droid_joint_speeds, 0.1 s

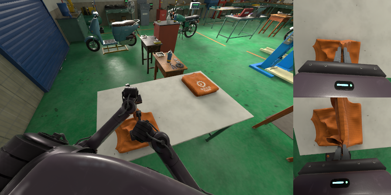R joints 6 -2 -56 111 -25 -101 44, 322 128 232, 27 15 -95, 60 -80 5, 4. L joints 6 20 -19 113 40 -102 20, 489 258 231, 27 15 -95, 60 -80 5, 6. Torso joints 893. Base. Head 20 49. Camera 129 28 802, 62 23 -75, 34 -94 0

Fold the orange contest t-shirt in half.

[-0.04, 0.01, 0.16, 0.03, -0.02, 0.02, -0.14, 1.00, 0.14, -0.05, -0.06, -0.13, -0.03, 0.00, 0.04, 0.96, 0.000, -0.037, 0.022, 0.00, 0.00, 0.00]
